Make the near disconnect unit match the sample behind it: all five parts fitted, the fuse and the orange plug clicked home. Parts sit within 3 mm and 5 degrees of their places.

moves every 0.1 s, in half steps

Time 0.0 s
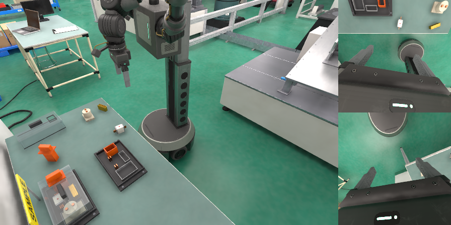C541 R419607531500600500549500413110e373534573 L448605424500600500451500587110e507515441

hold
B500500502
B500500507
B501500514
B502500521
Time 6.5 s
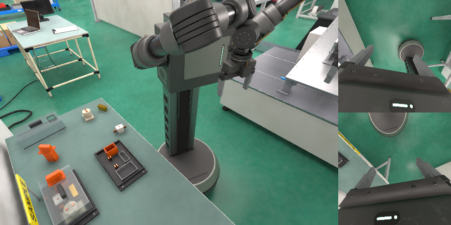C541 R560607402500600500593500537110e514534363 L670605417500600500407500464110e661515481

B507500448
B508500442
R497500499 L499500498 B509500435
B510500430
B511500426
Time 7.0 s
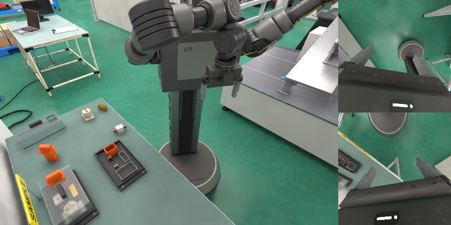C541 R543607392500600500599500514110e491534364 L654605380500600500401500486110e660515446

L497498499 B512500423
B512499420
B512499416
B512499415
B512499416
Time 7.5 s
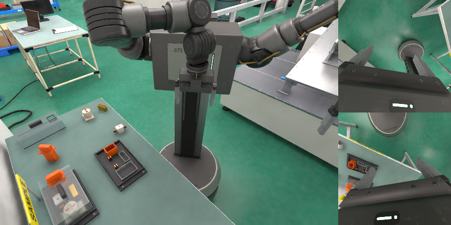C541 R521607385500600501599500486110e461534373 L625605343500600500401500514110e646515401

B512499418
B512499419
B511499421
B511499425
B510499429
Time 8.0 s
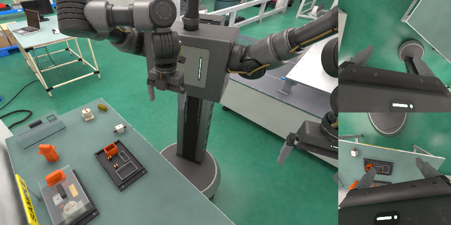C541 R494607384500600501589500455110e435534391 L579605312500600500411500545110e621515363

B510499433
B509499440
B508500446
B506500454
B506500460
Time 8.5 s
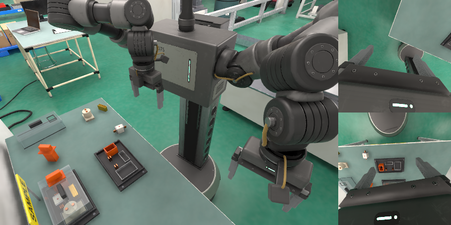C541 R478607388500600500579500439110e421534408 L548605301500600500421500561110e596515340

L504500503 B505500467
L503500501 B503500477
R502500499 B502500485
L505498502
hold
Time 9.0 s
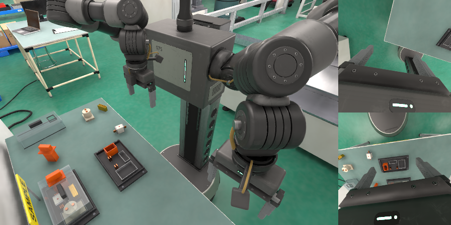C541 R472607391500600500574500433110e416534415 L535604298500600500426500567110e586515334

L503500501
hold
hold
hold
R500492500e500492500 L500492500e500492500
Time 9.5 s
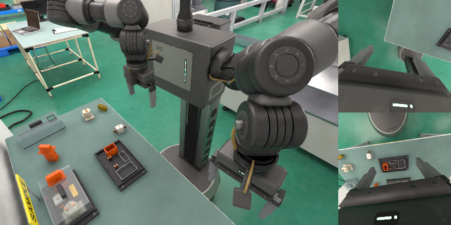C541 R473607391500600500574500433110e417534415 L536605298500600500426500567110e586515334

R500478500e500478500 L500478500e500478500
R501460502e500462500 L500460500e501462502
R501448502e501452502 L501446502e500452504
R501446502e502448504 L501444502e500450504
R500450500e501450502 L499450503e499452503
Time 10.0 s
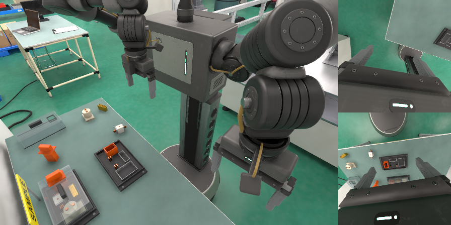C541 R473596391500600500574500433110e417525416 L536593298500600500426500567110e586506335

R500454500e500454500 L498456501e500456500
R499456498e500458500 L500456500e500458500
R500458500e500458500 L500458500e500458500
R498464501e499460498 L500462500e501460497
R499474503e497468495 L500474500e501466493
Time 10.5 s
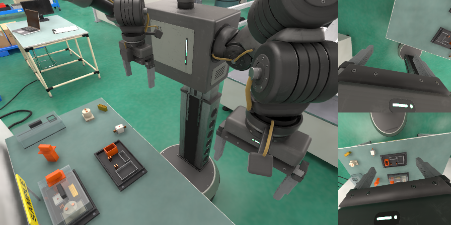C541 R473586391500600500574500433110e417513416 L536583298500600500426500567110e586495335

L500488500
hold
hold
hold
hold
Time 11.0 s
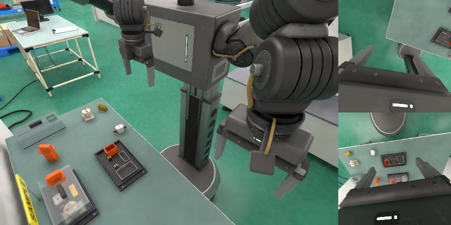C541 R473585391500600500574500433110e417512415 L536582298500600500426500567110e586493334

R496500502500502500465
R493504503500504500500e494490511
R486508507500508500500e490482520
R476512511500512500500e484478527
R468518517500516500500e477482531
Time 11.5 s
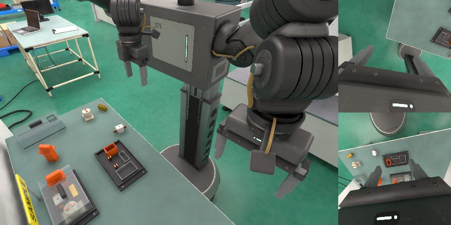C541 R469587392500600500570500428075e415509418 L536582298500600500426500567110e586493334

R461524520500518500500e470486534
R452530525500522500500e466486540
R443536529500524500500e463486544
R434540533500524500500e452502544
R429542533500522500500e442520540
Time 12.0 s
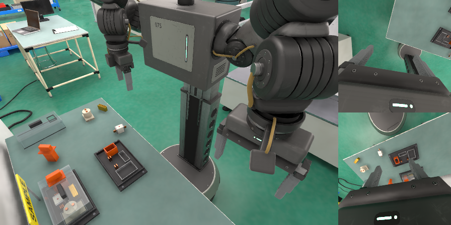C541 R455596399500600500555500416075e406506428 L536582298500600500426500567110e586493334

R427546532500522500500
R425548533500524500500
R426550535500524500500
R427550536500524500500
R427548538500522500500
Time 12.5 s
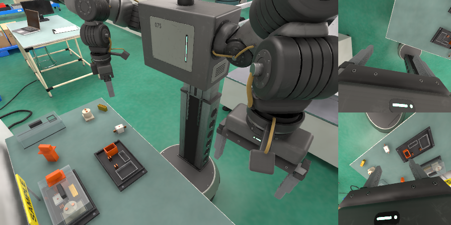C541 R436608408501600500536500407075e390517439 L536582298500600500426500567110e586493334

R426548539500522500500e453528560
R425550537501524502500e461518558
R426548535501524502500e463526557
R426548535500524500500e457542564
R424550536500524500500
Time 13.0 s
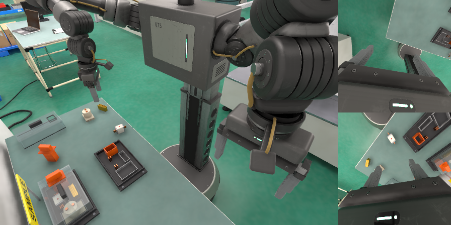C541 R419620416501600500518500402075e378526454 L536582298500600500426500567110e586493334

R428552540500522500500
R432554543500522500500
R434554544499524503500
R434556544499524503500
R436558543501524502500
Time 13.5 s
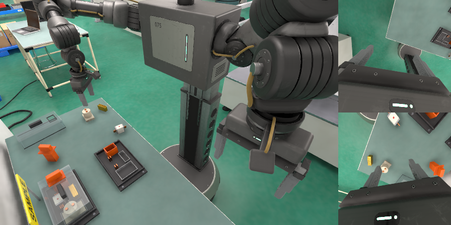C541 R401634427501600500497500400075e370540472 L536582298500600500426500567110e586493334

R439558544500524500500
R445558548500524500500
R452558549500522500500
R460554547501522502500
R465550543499522503500
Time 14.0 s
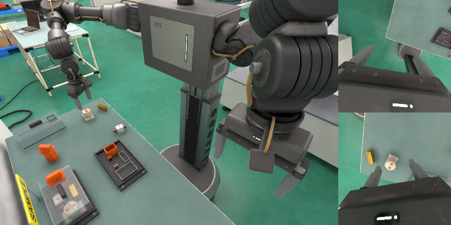C541 R387650440501600500475501403075e368551488 L536582298500600500426500567110e586493334

R471544538498522501500
R475540532500522500500
R480532527500518500500
R483524521500514500500
R489514514498510501500
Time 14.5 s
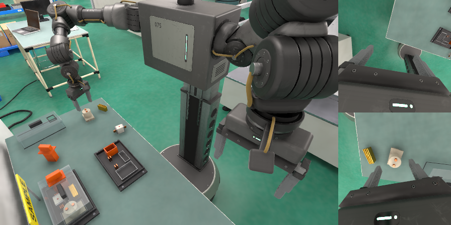C541 R382658446501600500461500408075e368558497 L536582298500600500426500567110e586493334

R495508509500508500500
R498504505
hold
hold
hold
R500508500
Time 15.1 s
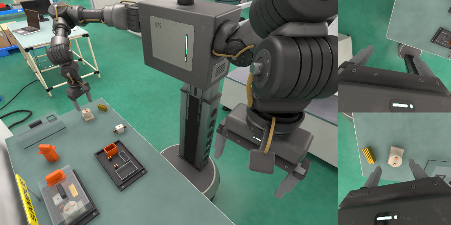C541 R381660448501600500458500409075e368558498 L536582298500600500426500567110e586493334

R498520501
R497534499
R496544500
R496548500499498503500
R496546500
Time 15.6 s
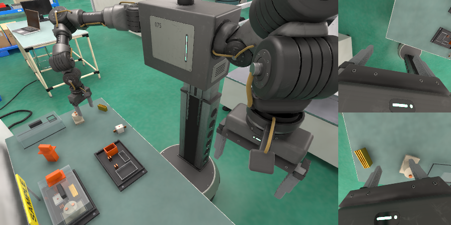C541 R380669448500600500458500409075e368563496 L536582298500600500426500567110e586493334

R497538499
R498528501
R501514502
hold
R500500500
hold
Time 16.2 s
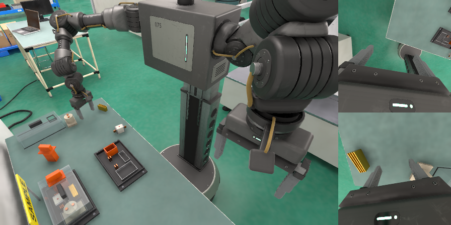C541 R380674448500600500459500409075e368567495 L536582298500600500426500567110e586493334

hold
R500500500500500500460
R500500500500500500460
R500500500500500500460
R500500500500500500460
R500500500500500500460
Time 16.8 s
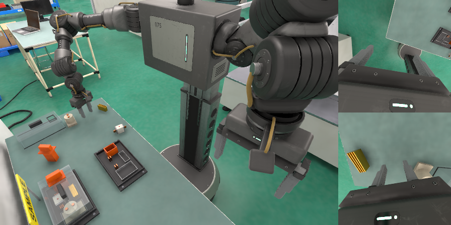C541 R380674448500600500459500409038e368567495 L536582298500600500426500567110e586493334

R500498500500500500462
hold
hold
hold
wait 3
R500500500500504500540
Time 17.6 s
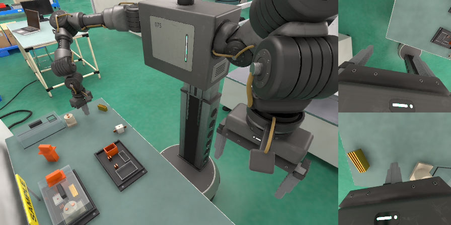C541 R380674448500600500459500409000e368567495 L536582298500600500426500567110e586493334

R500496500500508500540e498490496
R500494500500514500540e499492498
R502490499500520500540
R502488499500528500540
R500486500500536500529
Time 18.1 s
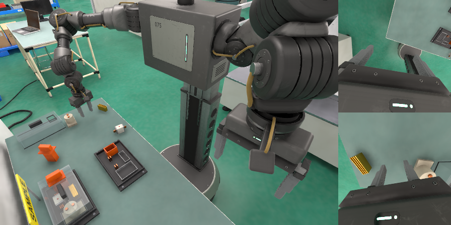C541 R380673448500600500448500414048e368566495 L536582298500600500426500567110e586493334

R500482500500540500500
R502478499500540500500
R501476497500540500500
R497476499500540500500
R495476498500540500500
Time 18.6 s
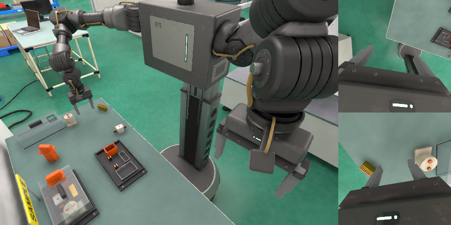C541 R380668448500600500422499437070e368564497 L536582298500600500426500567110e586493334

R493478499502540499500
R489480496500540500500
R486482493500540500500e498484501
R482484491500540500500
R481488487500538500500
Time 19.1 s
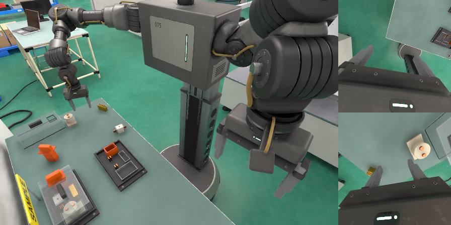C541 R377662446500600500404500472070e368561497 L536582298500600500426500567110e586493334

R479494488500540500500
R477498489500540500500
R475500489500540500500
R477502489500540500500
R476500487500540500500
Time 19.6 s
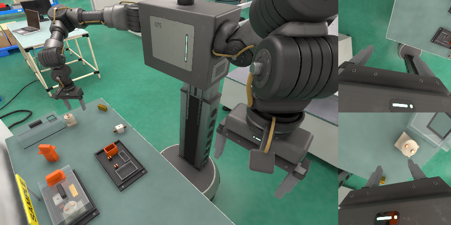C541 R371661444500600500400500504070e368561495 L536582298500600500426500567110e586493334

R476500487500540500500
R477500489500540500500
R478502490500540500500
R477500489500540500500
R479500488500538500500
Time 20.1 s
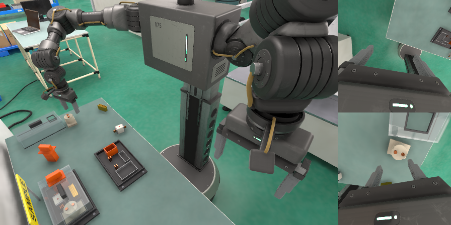C541 R365662441500600500409500542070e368562493 L536582298500600500426500567110e586493334

R480500490500540500500e499498487
R482500491500540500500
R482500491500538500500
R486500493501536502500
R488500497501532502500
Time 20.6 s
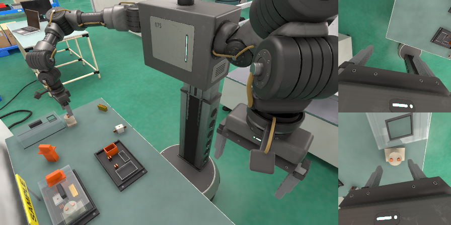C541 R361662438500600500426500568070e367563490 L536582298500600500426500567110e586493334

R491500495500526500500
R494500496500518500500
R496500497500510500500
hold
R500500500500502500500
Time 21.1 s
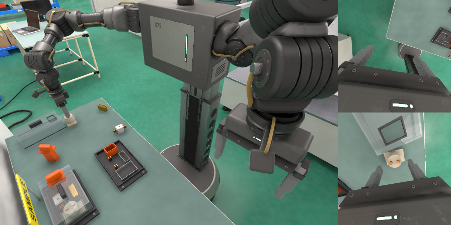C541 R359662438500600500439500580070e367563489 L536582298500600500426500567110e586493334

hold
hold
R500508500
R500518500
R501530502
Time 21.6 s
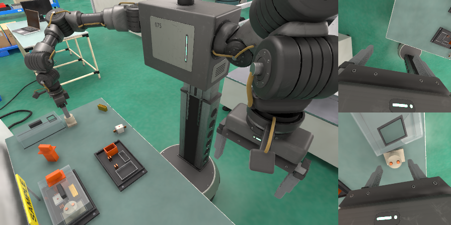C541 R359664438500600500440500580070e367564489 L536582298500600500426500567110e586493334

R501536502
R501540502498498501500
R501540502
R502532499
R502524499
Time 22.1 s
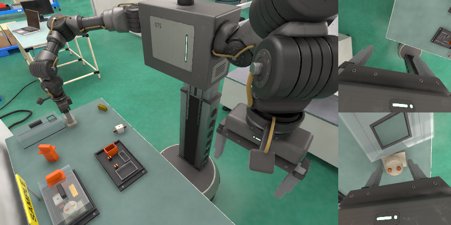C541 R359672438500600500439500579070e368570487 L536582298500600500426500567110e586493334

R500514500
hold
hold
hold
R500498500501500502460
R500498500501500502460
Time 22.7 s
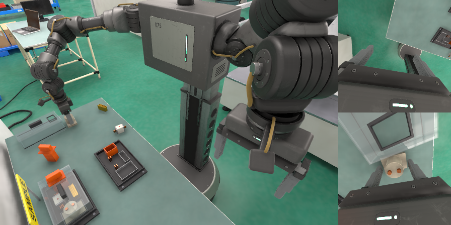C541 R359675438499600500439500579064e368571487 L536582298500600500426500567110e586493334

R502500499500500500460
R500500500500500500460
R500500500500500500460
R500500500500500500490
R500500500500500500490
R500500500500500500490
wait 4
R500498500
R501492502
R503484501
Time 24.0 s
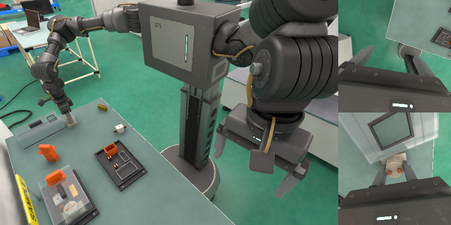C541 R359674438499600500439500579044e368570487 L536582298500600500426500567110e586493334

R503476501
R503468501
R505460502e498474510
R505450502e498468510
R510444502
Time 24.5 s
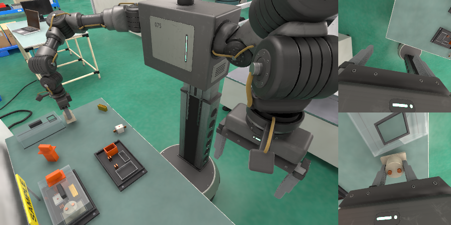C541 R360666438499600500439500579044e368565489 L536582298500600500426500567110e586493334

R516438497
R524438489
R540452472500496500500
R557472456500490500500
R564488444500482500500
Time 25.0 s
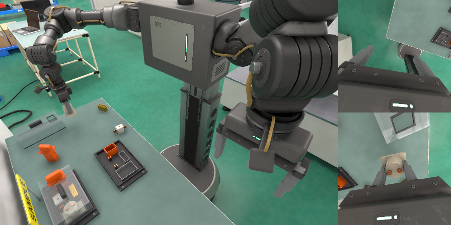C541 R367654435499600500438500578044e367560488 L536582298500600500426500567110e586493334

R566496438500476500500e500496434
R569500439500470500500e501494427
R570498441499466498500
R572498442499464498500
R569498444500464500500
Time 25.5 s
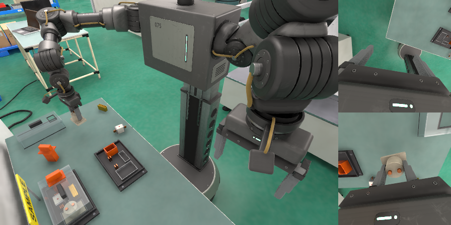C541 R385653418499600499419500558044e368559470 L536582298500600500426500567110e586493334

R569498444500464500500
R566496443500464500500
R564496444500464500500
R564496444500462500500
R564498444500464500500e529496420
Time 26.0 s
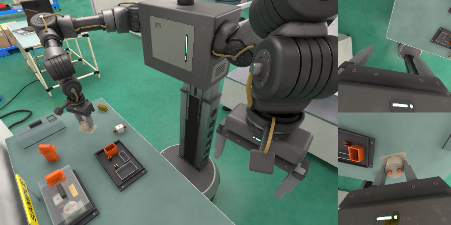C541 R402653404499600499404500529044e373560450 L536582298500600500426500567110e586493334

R566498443500464500500e535494420
R568496442500464500500e538498420
R569494444500462500500e542498425
R569498444500464500500e547498425
R570498441499464498500
